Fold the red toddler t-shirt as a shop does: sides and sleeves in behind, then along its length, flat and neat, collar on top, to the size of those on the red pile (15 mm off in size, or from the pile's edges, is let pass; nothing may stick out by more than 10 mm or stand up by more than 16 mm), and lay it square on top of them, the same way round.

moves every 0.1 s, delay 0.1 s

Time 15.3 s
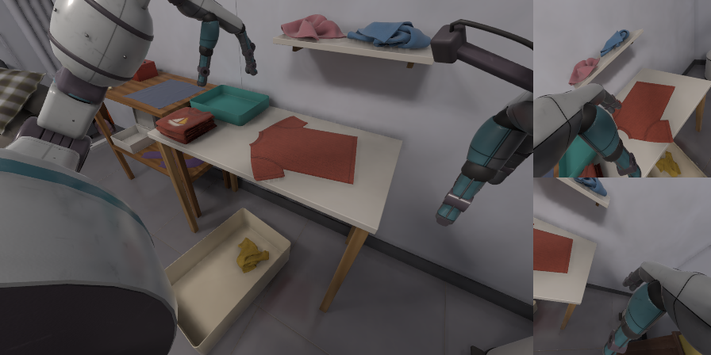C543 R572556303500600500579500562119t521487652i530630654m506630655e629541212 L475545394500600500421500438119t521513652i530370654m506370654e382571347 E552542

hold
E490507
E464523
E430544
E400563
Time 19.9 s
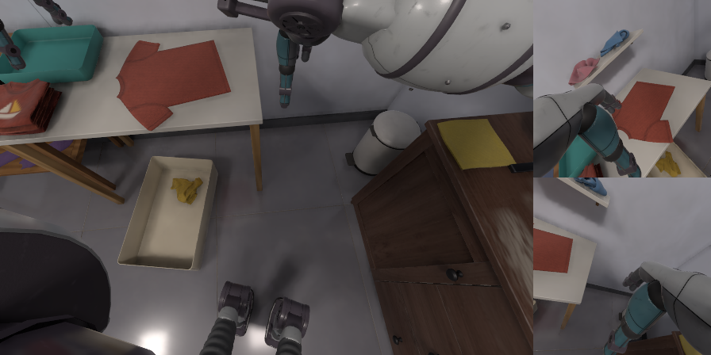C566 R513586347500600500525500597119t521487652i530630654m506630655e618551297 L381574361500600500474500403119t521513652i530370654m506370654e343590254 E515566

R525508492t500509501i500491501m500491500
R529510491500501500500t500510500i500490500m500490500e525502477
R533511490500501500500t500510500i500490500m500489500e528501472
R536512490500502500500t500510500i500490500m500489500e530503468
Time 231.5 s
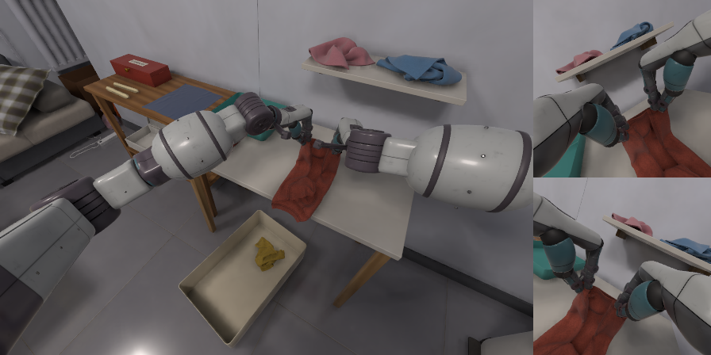C548 R554617384497592540531463587000t520551654i530562655m506564655e641553274 L531618398536592518439537430000t521453654i530435655m506438653e399600314 E512548

R488502481503500497500t503513496i499493497m500496498e499506500 L489502482503500498500
R488503481503500498500t502511497e499507500 L489502481503500498500
R489503481504500498500i500494498m500497498e499507500 L489503481503501498500
R489503481504500498500t503513496i500494498m501496498 L489503481503501497500
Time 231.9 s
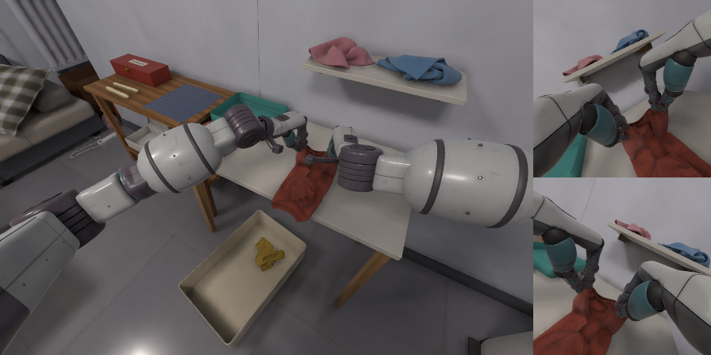C548 R549618376500590544530458586000t519550655i530561654m505563655e641556274 L527618390538590522440542432000t521453654i530435655m506438653e392603308 E512548

R489504482503500498500t503512496 L489504482504500497500
R489505482503500498500t503514496i499493498 L490505481503500498500
R489505483503500497500t503512496i499494498m500497498e495508503 L490505483503500498500
R490506484503500497500e494507504 L490506484503500498500
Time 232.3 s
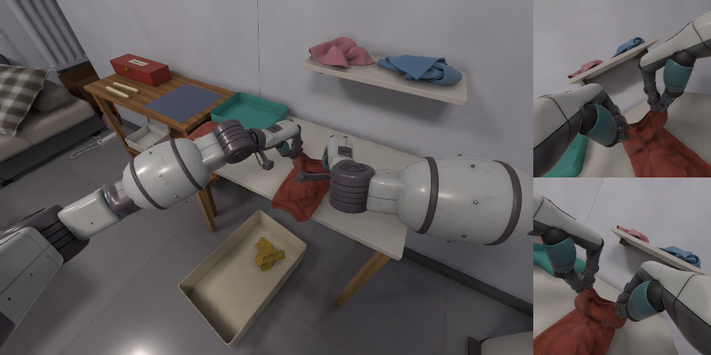C548 R545619369503587549529452583000t519551654i530562655m506563655e640560274 L522619383541587527441548435000t521453654i530435655m506438653e385607300 E512548

R490507484503500498500t503513496i499492497m500496498e495508503 L490508484503500498500
R491511484503500498500t503511497i500493498e495511502 L490510484503500498500
R491511484503500498500t503510497m500497499e494512503 L491511484503500498500
R491513485503500498500e494513503 L492514484503500498500
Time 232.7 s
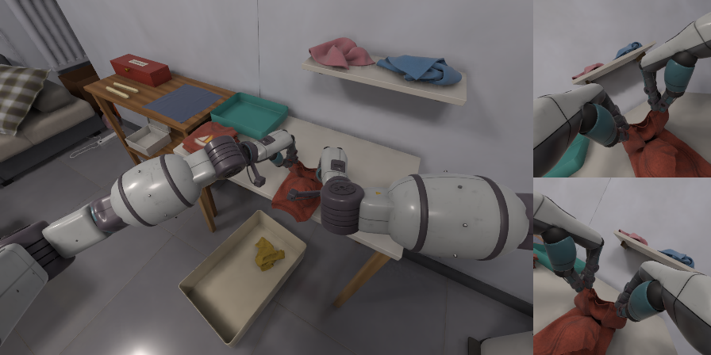C548 R541623362506585553527448581000t519551654i530562655m506563655e638563275 L518623376544584531443553437000t521453654i530435655m506438653e379610292 E512548

R491516485502500498500i499494498e492515503 L491515486503500499500
R491516486503500499500e493514502 L491515487503500499500
R492516486503500499500 L492516486503500498500
R492516486503500498500 L493516486502500498500
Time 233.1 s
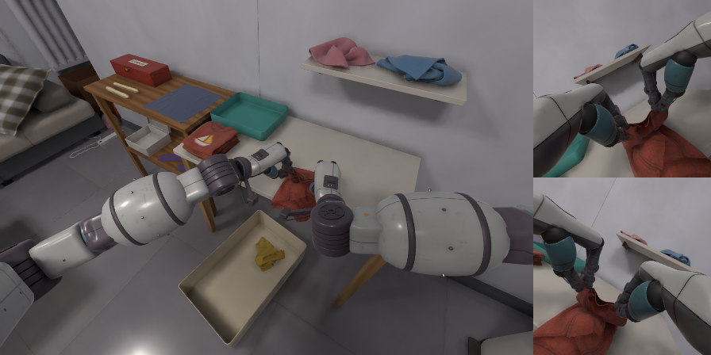C548 R538629356507582557526444579000t519551654i530562655m506563655e636569276 L514629370545582534444556439000t521453654i530435655m506438653e375614283 E512548

R493514488 L493514488502500498500
R495510493501500499500 L496509493
hold
hold
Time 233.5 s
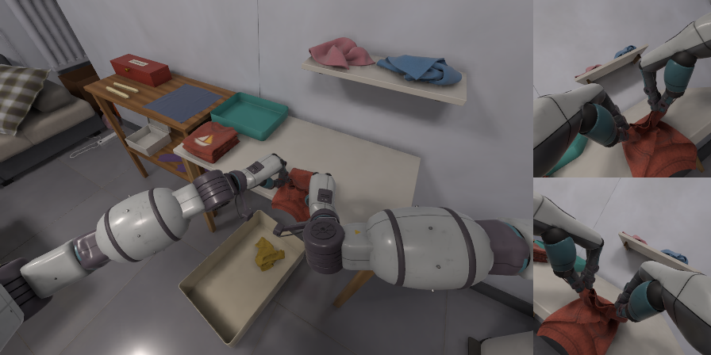C548 R535633352509580559525441577000t519551654i530562655m506563655e633575276 L512634366547580536445559441000t521453654i530435655m506438653e373617275 E512548

hold
L500500500
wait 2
R499503497501500499500 L498504498501500500500
R498507494502500499500 L496507495502500499500
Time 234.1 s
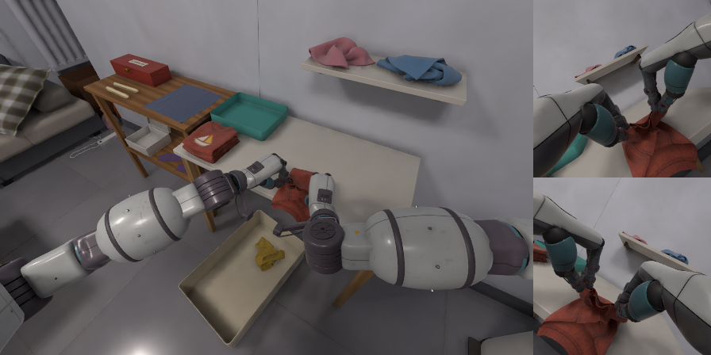C548 R535633352509581559525441577000t519551654i530562655m506563655e633575276 L512634366547580536445559441000t521453654i530435655m506438653e373617275 E512548

R496512492502500499500t503512497e495508502 L495511493503500498500
R496513492503500498500t503511497e493509503 L495513492503500498500
R496515492503500498500e493511502 L495515492503500499500
R496516491503500498500e493513500 L494516493503500499500
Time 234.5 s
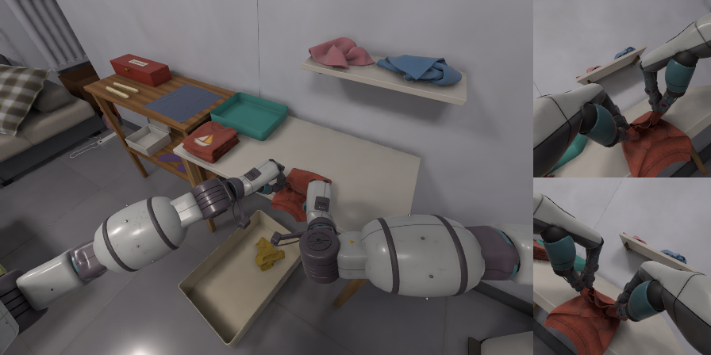C548 R534637350510578561524438575000t519551654i530562655m506563655e631578277 L510638364549578539446562443000t521453654i530435655m506438653e372620270 E512548

R497516492e493513499 L495517493502500498500
R496515493502500499500e493512500 L496516494502500498500
R497513494502500499500e494510500 L497513495
R498511496e495508500 L497510496
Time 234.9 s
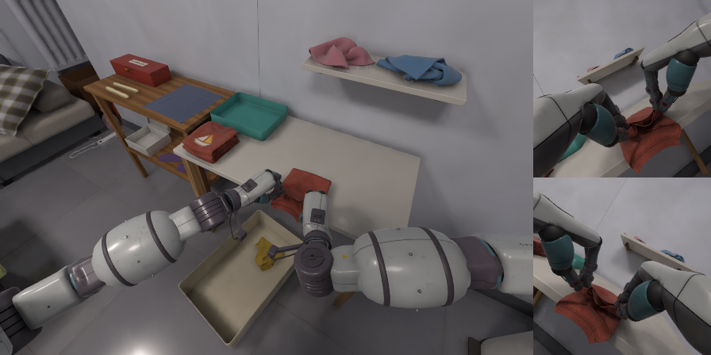C548 R532644347512576564522435573000t519551654i530562655m506563655e628583276 L508644361550576542447565445000t521453654i530435655m506438653e372624262 E512548

R500506498e497504500 L498506498501500500500
hold
R500500500
hold
